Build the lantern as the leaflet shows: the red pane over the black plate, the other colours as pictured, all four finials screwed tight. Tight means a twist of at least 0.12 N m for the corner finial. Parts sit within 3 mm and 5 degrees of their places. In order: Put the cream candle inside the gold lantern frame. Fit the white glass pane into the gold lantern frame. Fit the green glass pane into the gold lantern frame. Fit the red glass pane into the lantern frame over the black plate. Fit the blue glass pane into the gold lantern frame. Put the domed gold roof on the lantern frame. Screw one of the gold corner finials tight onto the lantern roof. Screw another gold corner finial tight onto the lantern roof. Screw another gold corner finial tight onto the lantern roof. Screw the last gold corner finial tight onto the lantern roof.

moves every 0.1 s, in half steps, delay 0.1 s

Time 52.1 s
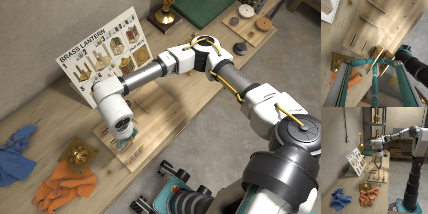C567 R487712307502600498573497432000t500493698i502504699m495504698e554647365

R576438591
R584446602
R586450602500502500500
R585454604e631452533
R585456604
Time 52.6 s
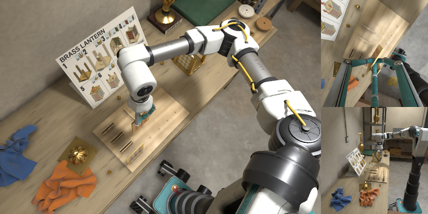C567 R506700331502600498573497431000t500493698i502504699m495504698e579638375

R585458604503500499500
R586458602
R587460603503502499500
R586460605
R586462605502502501500
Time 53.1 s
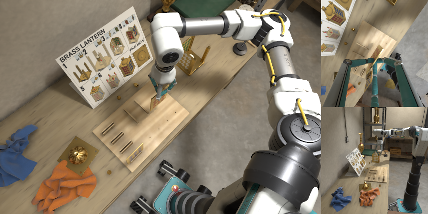C567 R522693352501600499572498431000t500493698i502504699m495504698e606628376

R586464605
R588466606
R588466606
R586466605503502499500
R586468607
